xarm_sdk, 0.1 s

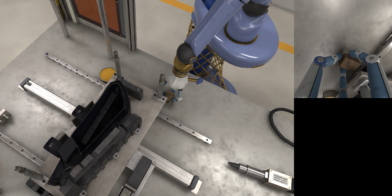R 270 -412 834, 4 -13 -99, 64 -76 13, 31, tips 0 -13 147, 25 14 147, -25 14 147. Camera 696 -648 1669, -45 14 -88, 25 97 2
arm.set_servo_cartesian([270.3, -412.3, 833.6, 172.6, 2.8, 39.8])
arm.set_gripper_position(183)
arm.move_thumb(0.0, -13.0, 146.8)
arm.move_index(24.5, 14.0, 147.2)
arm.move_middle(-24.9, 14.2, 147.1)

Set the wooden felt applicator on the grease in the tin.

arm.set_servo_cartesian([270.4, -412.4, 833.5, 172.6, 2.8, 39.8])
arm.set_gripper_position(159)
arm.move_thumb(0.0, -9.5, 146.7)
arm.move_index(23.6, 14.2, 146.9)
arm.move_middle(-23.9, 14.4, 146.9)
